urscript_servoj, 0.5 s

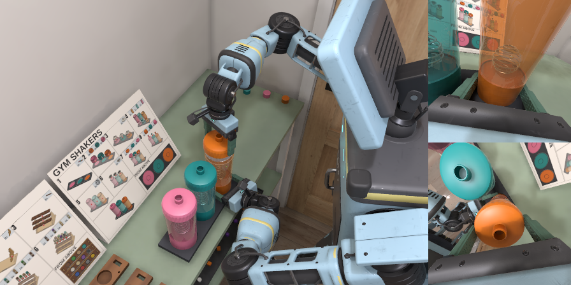R joints 113 33 -99 104 -79 86 -162, 430 -133 240, 0 0 -100, 79 -62 0, 95. L joints 68 5 -116 93 -30 -67 -71, 424 -130 32, 82 -52 -23, -53 -85 0, 83. Torso joints 513. Base. Camera 281 651 1106, 14 -66 -74, -98 -20 0
servoj([1.9726, 0.5808, -1.7359, 1.8179, -1.3716, 1.4949, -2.8357]) # right
rq_move(35) # right
servoj([1.1809, 0.0844, -2.0175, 1.6217, -0.5209, -1.1708, -1.2341]) # left
rq_move(62) # left
set_torso([0.513])
set_base([0.000, 0.000, 0.0000])

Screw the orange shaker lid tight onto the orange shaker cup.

servoj([1.9183, 0.5886, -1.7495, 1.8305, -1.4278, 1.4627, -2.9511]) # right
rq_move(58) # right
servoj([1.1809, 0.0849, -2.0171, 1.6223, -0.5208, -1.1704, -1.2333]) # left
rq_move(87) # left
set_base([0.000, 0.000, 0.0003])
